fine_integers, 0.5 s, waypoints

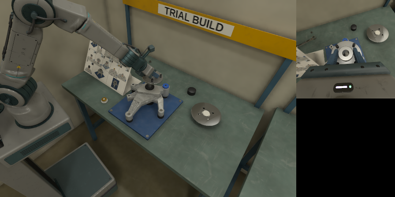R 614 -208 283, 66 1 -75, -4 -100 -5, 48. Base. Camera 94 -734 882, 46 50 -73, 74 -67 1
61355,-20798,28267,-29091,812,-10976,4774,0,0,0

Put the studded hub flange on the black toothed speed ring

61290,-16998,25415,-28418,-2127,-11672,3748,8,-1,-1
